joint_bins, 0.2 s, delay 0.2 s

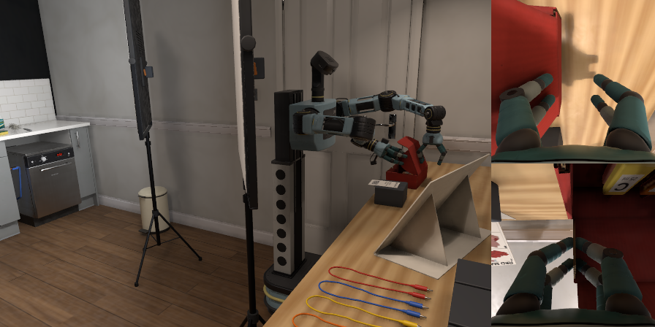R joints 91 14 -111 124 18 -107 27, 470 -18 953, 93 -9 -36, 9 100 -1, 0, tips 19 -4 130, 19 8 131, -19 8 130, -19 -4 130. L joints 103 11 -110 59 -70 82 41, 579 74 936, 0 0 -100, 100 -5 0, 57, tips 18 37 131, 19 -37 131, -19 -37 131, -19 37 131. Torso joints 650. Base. Camera 710 -1806 1392, -50 83 -25, 86 51 -4

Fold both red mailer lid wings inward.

127 126 129 127 128 126 129 0 128 128 128 128 128 128 128 128 128 128 128 128 128 128 128 128 128 128 128 130 128 128 128 128 128 128 128 128 128 128 128 128 128 128 128 128
